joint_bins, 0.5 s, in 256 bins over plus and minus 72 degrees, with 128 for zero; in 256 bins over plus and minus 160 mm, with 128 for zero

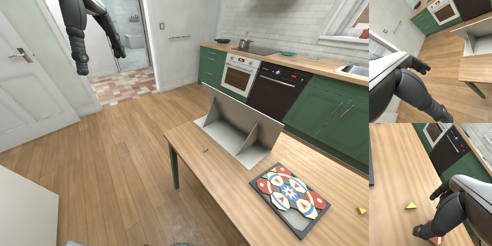R joints -17 52 41 95 64 -66 -11, 373 -608 63, 0 0 -100, 99 -16 0, 45, tips 15 6 124, 15 88 125, 6 43 74. L joints 122 50 -56 114 92 -115 61, 401 236 468, 0 0 -100, -100 0 0, 96, tips 15 12 123, 21 -106 124, 4 -106 125. Torso joints 298. Base. Camera 154 16 541, 73 14 -67, 19 -98 0

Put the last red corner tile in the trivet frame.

137 135 124 96 139 133 105 119 128 128 128 128 128 128 128 128 128 128 128 128 128 128 128 128 255 128 128 128 128 128 128 128 128 128 128 128 128 128
